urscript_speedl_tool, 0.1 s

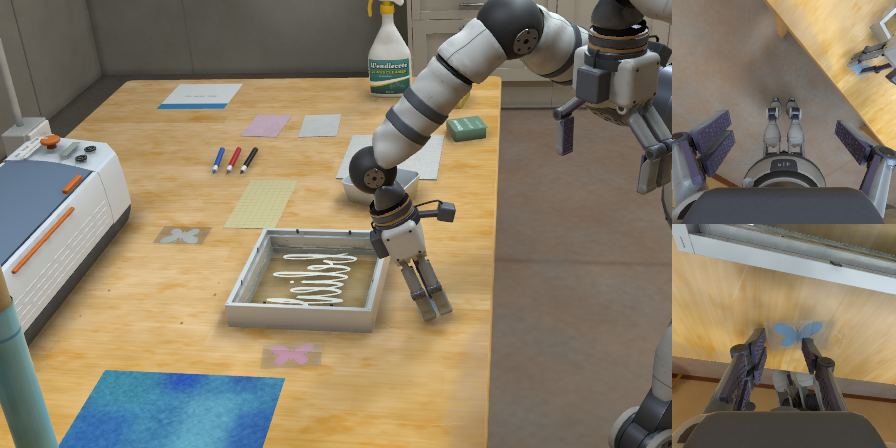R 92 748 1102, 35 94 -5, 1 4 100, 46. L 289 465 930, 0 100 0, -57 0 82, 120. Camera 773, -4 48 87, 100 8 0

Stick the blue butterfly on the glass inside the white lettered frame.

speedl(in_tool([0.000, 0.000, 0.000, 0.00, 0.00, 0.00]), a=5) # right
rq_move(158) # right
speedl(in_tool([0.000, 0.000, 0.000, 0.00, 0.00, 0.00]), a=5) # left
rq_move(0) # left
